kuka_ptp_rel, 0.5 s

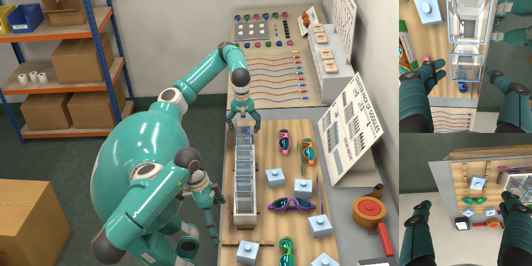R joints 130 127 -63 130 121 -105 -51, 298 -386 268, 25 0 -97, 0 100 0, 126, tips 0 -75 146, 12 74 147, -12 74 147. L joints 124 74 -67 126 -63 96 -98, 368 151 189, 1 0 -100, -100 0 -1, 74, tips 0 46 145, 12 -45 147, -12 -45 147. Torso joints 407. Base. Camera 421 -1213 1220, -13 79 -60, 99 9 -11

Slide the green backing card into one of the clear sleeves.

R: PTP_REL {A1 0.24, A2 -0.08, A3 0.45, A4 -0.16, A5 0.25, A6 -0.40, A7 0.17}
L: PTP_REL {A1 9.10, A2 -19.51, A3 -14.93, A4 -24.66, A5 -5.74, A6 6.58, A7 -7.51}
L: GRIP(40.5)
L: SET_thumb({thumb_x 0.0, thumb_y -15.2, thumb_z 0.1})
L: SET_index({index_x 0.0, index_y 14.6, index_z 0.0})
L: SET_middle({middle_x 0.0, middle_y 14.5, middle_z 0.0})
SET_torso({t1 -1.5})
